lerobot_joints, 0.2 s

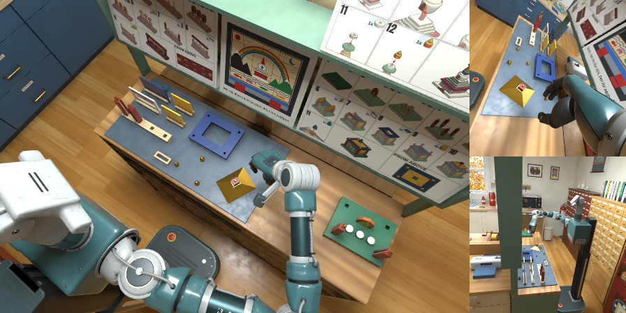R joints 82 77 -72 111 114 -70 -39, 450 -237 185, 1 0 -100, 33 94 1, 36, tips 15 21 125, 24 72 126, 6 72 126, -10 40 66, -21 39 59. Torso joints 690. Base. Camera 183 -367 1027, 30 26 -92, 57 -82 -5
{"j1.pos": 81.9, "j2.pos": 77.4, "j3.pos": -71.7, "j4.pos": 111.0, "j5.pos": 114.3, "j6.pos": -70.3, "j7.pos": -39.2, "grip.pos": 38, "thumb_x.pos": 14.9, "thumb_y.pos": 21.2, "thumb_z.pos": 124.9, "index_x.pos": 23.5, "index_y.pos": 72.2, "index_z.pos": 125.7, "middle_x.pos": 6.0, "middle_y.pos": 72.2, "middle_z.pos": 125.6, "ring_x.pos": -9.7, "ring_y.pos": 39.8, "ring_z.pos": 65.9, "little_x.pos": -21.1, "little_y.pos": 39.5, "little_z.pos": 59.0, "t1.pos": 689.8, "forward.pos": 0.0, "left.pos": 0.0, "turn_left.pos": 0.0}

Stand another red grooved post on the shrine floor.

{"j1.pos": 82.0, "j2.pos": 67.0, "j3.pos": -70.7, "j4.pos": 112.5, "j5.pos": 114.0, "j6.pos": -72.3, "j7.pos": -38.7, "grip.pos": 38, "thumb_x.pos": 14.2, "thumb_y.pos": 20.6, "thumb_z.pos": 124.9, "index_x.pos": 23.5, "index_y.pos": 71.8, "index_z.pos": 125.6, "middle_x.pos": 6.0, "middle_y.pos": 72.3, "middle_z.pos": 125.6, "ring_x.pos": -9.8, "ring_y.pos": 39.7, "ring_z.pos": 65.8, "little_x.pos": -21.7, "little_y.pos": 39.4, "little_z.pos": 58.4, "t1.pos": 689.8, "forward.pos": -0.1, "left.pos": 0.0, "turn_left.pos": 0.0}
